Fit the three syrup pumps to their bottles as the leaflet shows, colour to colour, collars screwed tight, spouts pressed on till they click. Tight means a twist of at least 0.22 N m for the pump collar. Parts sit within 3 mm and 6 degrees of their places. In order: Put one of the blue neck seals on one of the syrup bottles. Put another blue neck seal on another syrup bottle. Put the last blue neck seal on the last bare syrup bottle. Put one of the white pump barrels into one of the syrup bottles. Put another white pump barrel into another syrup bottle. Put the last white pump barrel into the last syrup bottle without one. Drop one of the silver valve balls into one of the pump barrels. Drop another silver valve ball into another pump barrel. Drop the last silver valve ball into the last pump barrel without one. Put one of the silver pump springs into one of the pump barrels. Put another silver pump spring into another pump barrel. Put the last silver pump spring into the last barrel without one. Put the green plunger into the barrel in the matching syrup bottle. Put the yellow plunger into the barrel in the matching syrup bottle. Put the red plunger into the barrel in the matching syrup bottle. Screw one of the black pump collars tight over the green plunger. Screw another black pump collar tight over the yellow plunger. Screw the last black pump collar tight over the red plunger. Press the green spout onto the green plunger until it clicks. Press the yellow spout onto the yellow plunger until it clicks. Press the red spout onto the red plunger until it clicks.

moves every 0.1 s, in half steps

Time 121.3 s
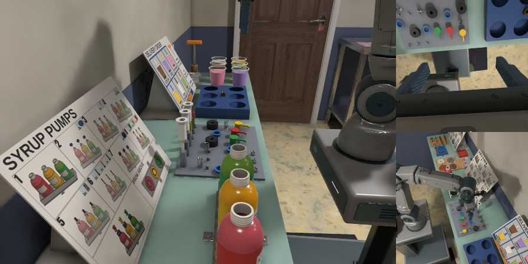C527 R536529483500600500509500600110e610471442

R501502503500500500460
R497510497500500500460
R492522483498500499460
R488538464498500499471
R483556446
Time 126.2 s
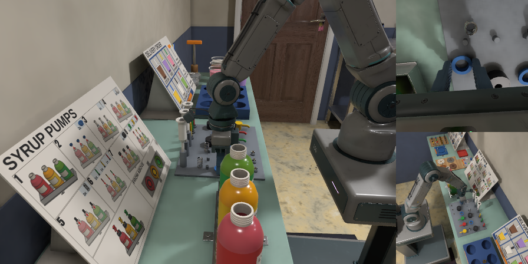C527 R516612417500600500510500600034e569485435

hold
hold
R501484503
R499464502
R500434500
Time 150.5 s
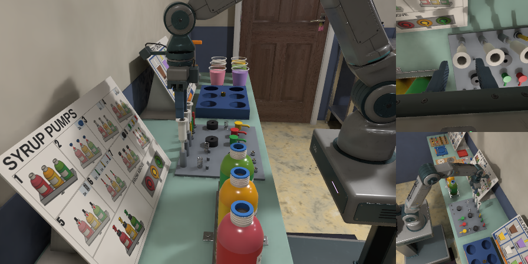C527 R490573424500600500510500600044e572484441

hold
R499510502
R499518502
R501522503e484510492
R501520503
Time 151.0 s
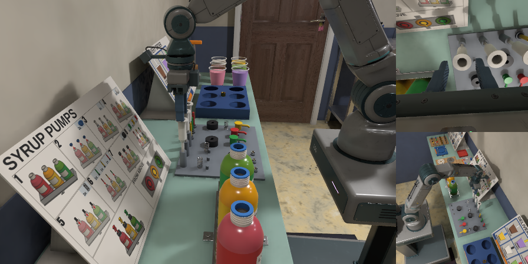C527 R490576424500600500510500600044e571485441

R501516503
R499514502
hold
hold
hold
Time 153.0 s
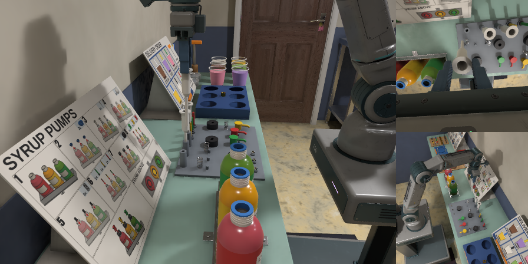C527 R494541418500600500510500600032e581479439

R554424435
R561440425
R566452418
R570460416
R570464416
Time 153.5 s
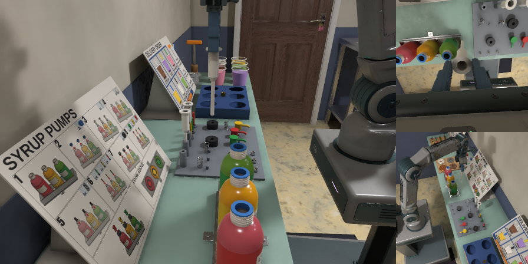C527 R509527399500600500510500600032e593474433

R565474422
R556490431
R543518450
R528542469
R513552486
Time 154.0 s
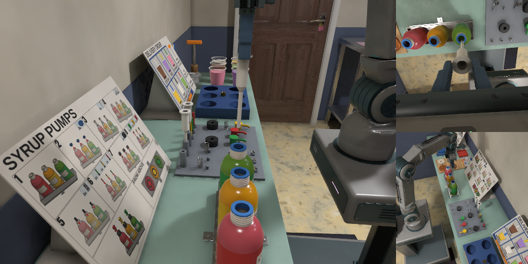C527 R522529382500600500510500600032e600472430

R504546495
R501528503
hold
hold
R500502504
R500504504
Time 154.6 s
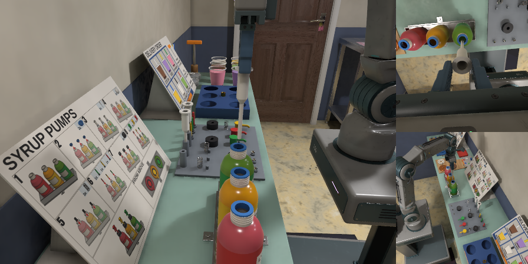C527 R522534382500600500510500600032e600472430

R500516504
R500530504
R500550504
R500566504
R500578504
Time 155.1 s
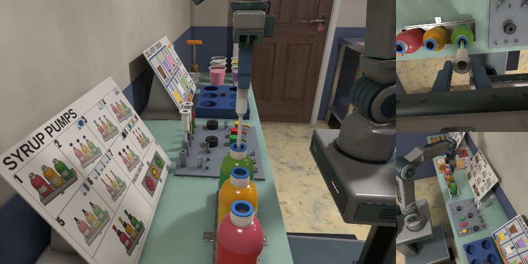C527 R522543382500600500510500600032e599473430

R501582503
R501574503
R500562504
R500550504
R500544504
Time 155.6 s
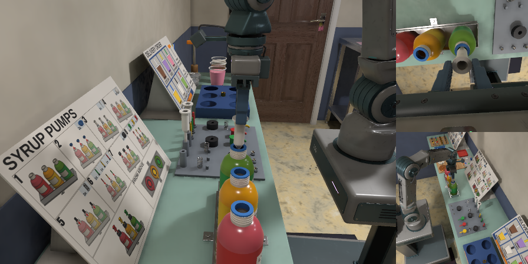C527 R522560382500600500510500600032e595474429

R501546503
R500552504
R500550504
R500544504
R501532503
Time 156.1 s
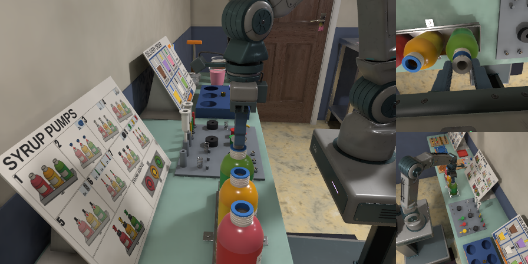C527 R522571382500600500510500600032e591475429

R501522503500500500514
R501510503500500500512
R500504504
hold
hold
hold
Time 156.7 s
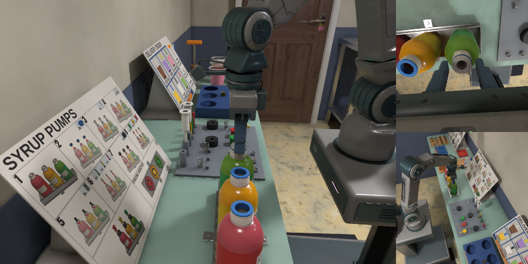C527 R522574382500600500510500600044e589476428

R500484504
R499464506
R493442515
R486436531
R469448556
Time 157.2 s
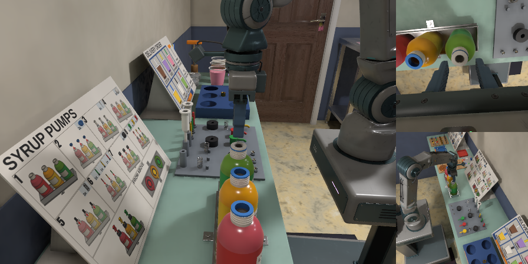C527 R521564384500600500509500600044e594474430

R459468580
R448488597
R445498605
R441504607
R441504607
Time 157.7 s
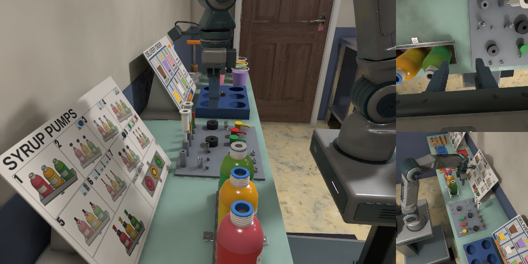C527 R510559405500600499510501600044e590475435

R441506607
R443506608e451522526
R446512603
R451522592
R464542569
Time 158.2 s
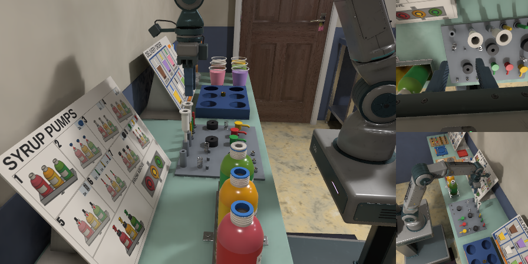C527 R494561433500600499510501600044e579480444

R476560546
R489560524
R496548509
R499526502
R501512503
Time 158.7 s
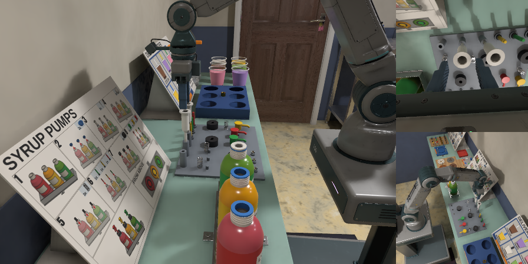C527 R491573439500600500510500600044e573484446

hold
hold
R501508503
R501516503
R501520503
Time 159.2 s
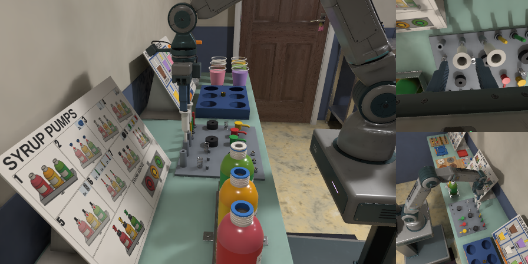C527 R491575439500600500510500600044e573484446

R501520503
R501518503
R501514503
R499508502
hold
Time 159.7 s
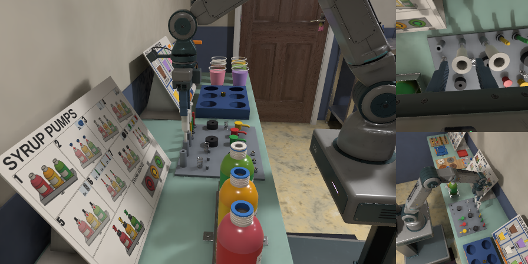C527 R491578439500600500510500600044e572485447

hold
R500502504500500500460
R501502503500500500460
R501502503500500500467
hold
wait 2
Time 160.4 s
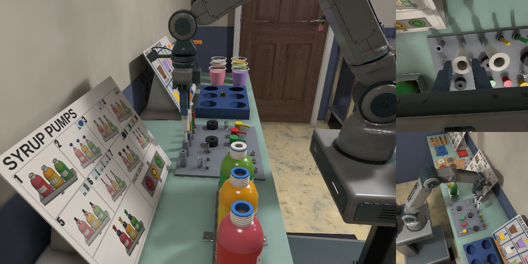C527 R491578439500600500510500600032e572485447

R499486502
R499464502
R501434503
R501414503
R503396495
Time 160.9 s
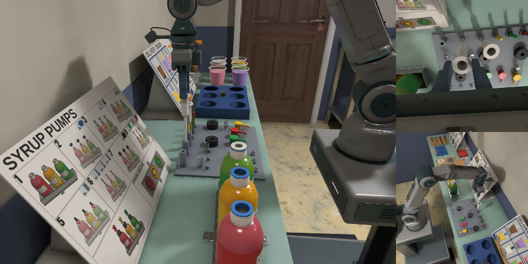C527 R491566439500600500510500600032e576482446

R508392482
R517398459
R525414437
R531438413
R535458401
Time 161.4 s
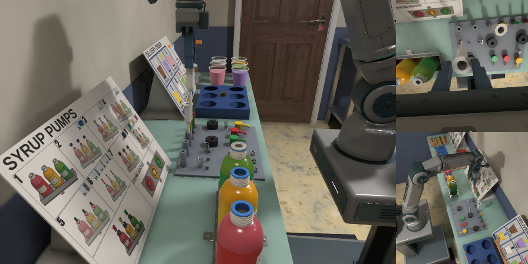C527 R497541423500600500510500600032e583478440

R540470395
R541474393
R541476393
R539476392
R540476395
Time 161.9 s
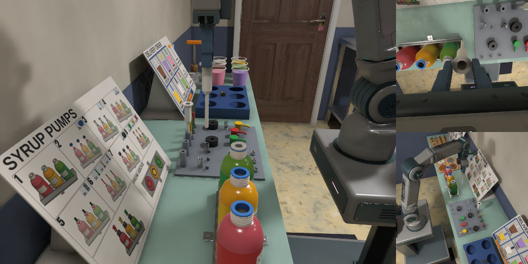C527 R505535398500600500510500600032e589476433

R541476393
R541476393
R540478395
R537478400
R535484410
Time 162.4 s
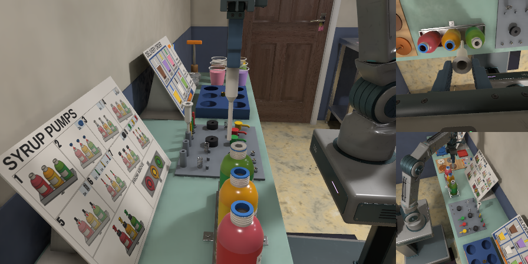C527 R516527368500600500510500600032e589476425

R527502431
R519520454
R508534477
R503538493
R501526503
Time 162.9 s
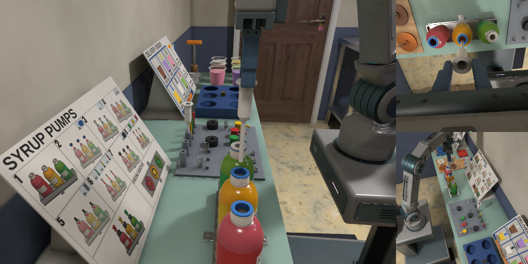C527 R520533358500600500510500600032e587477421

R502510505
R500502504
hold
R500504504
R500514504
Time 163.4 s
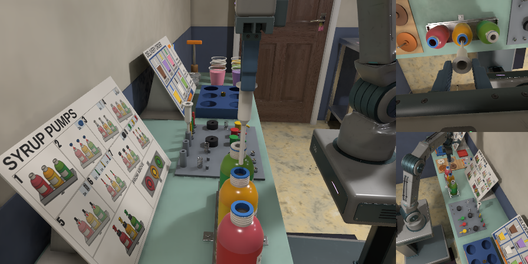C527 R520534358500600500510500600032e587477421

R500530504
R499550506e466516482
R499566506
R500578504
R501582503
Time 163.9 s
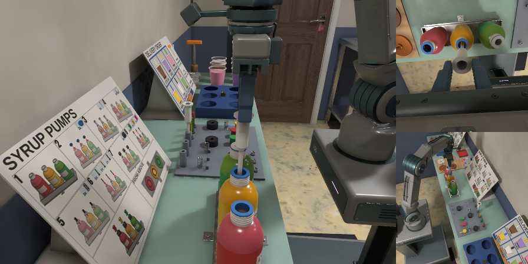C527 R520549358500600500510500600032e586478422

R501574503
R500562504
R500550504
R500544504
R500546504
